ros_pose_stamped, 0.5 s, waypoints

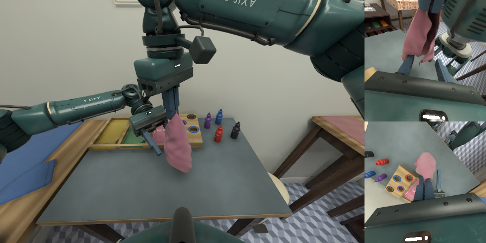R 355 23 237, -2 -5 -100, -82 58 -1, 2. L 351 42 132, -69 -60 -41, -66 75 0, 54. Base. Head 0 37. Camera 116 0 395, 80 0 -60, 0 -100 0
right_pose: {position: {x: 0.3550, y: 0.0228, z: 0.2375}, orientation: {x: 0.460, y: -0.888, z: 0.017, w: 0.021}}
right_gripper: {position: 0.0019}
left_pose: {position: {x: 0.3510, y: 0.0424, z: 0.1324}, orientation: {x: 0.296, y: -0.785, z: 0.189, w: 0.510}}
left_gripper: {position: 0.0537}
base: {forward: 0.0000, left: 0.0000, turn_left: 0.000}
head: {pan: 0.000, tilt: 0.649}

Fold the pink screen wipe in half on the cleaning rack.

right_pose: {position: {x: 0.3548, y: 0.0229, z: 0.2372}, orientation: {x: 0.460, y: -0.887, z: 0.017, w: 0.021}}
right_gripper: {position: 0.0000}
left_pose: {position: {x: 0.3570, y: 0.0464, z: 0.1404}, orientation: {x: 0.298, y: -0.784, z: 0.193, w: 0.509}}
left_gripper: {position: 0.0377}
head: {pan: 0.000, tilt: 0.661}
